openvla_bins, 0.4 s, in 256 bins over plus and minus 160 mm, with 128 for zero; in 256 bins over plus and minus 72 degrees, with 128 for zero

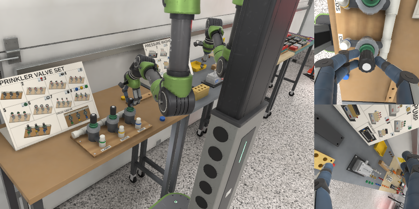R 274 -310 1639, -15 25 96, 0 -97 25, 126, tips 0 -75 146, 12 74 147, -12 74 147. L -129 -14 1307, -11 86 50, -71 -42 57, 26, tips 0 23 145, 12 -21 146, -12 -20 146. Camera 792, 11 -86 -50

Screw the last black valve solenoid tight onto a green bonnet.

128 128 128 128 128 128 255 128 128 128 128 128 128 128 128 128 128 128 128 136 62 89 89 128 135 128 128 123 129 128 123 128
